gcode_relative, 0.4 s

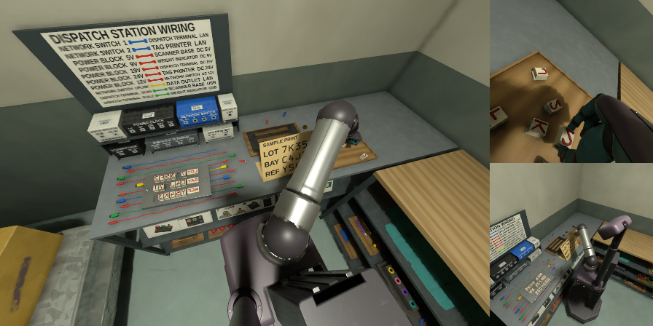R 419 -614 57, 0 0 -100, 1 -100 0, 12, tips 15 26 124, 15 64 125, 7 43 71, -10 40 63, -21 40 57. Base. Camera 11 128 772, 53 -18 -83, -32 -95 0

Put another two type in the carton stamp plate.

G91 G1 X4.4 Y56.5 Z87.5 A-0.4 B0.6 C15.0 S0.0
M100 (middle) 0.1 0.1 -2.8
M100 (ring) 0.1 -0.1 -2.6
M100 (little) -0.4 0.1 -1.6
